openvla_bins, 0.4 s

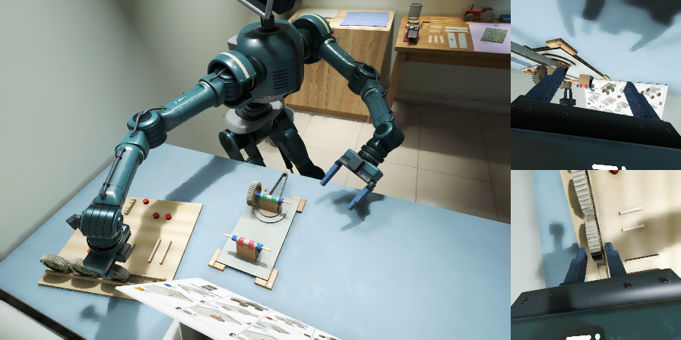R -351 236 705, -25 65 71, 18 -69 70, 31. L 233 67 814, -62 77 18, 51 56 -65, 100. Base. Camera 712, -9 -72 -69

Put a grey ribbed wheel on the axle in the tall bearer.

126 133 134 128 127 127 65 128 128 128 128 128 128 231 128 128 128
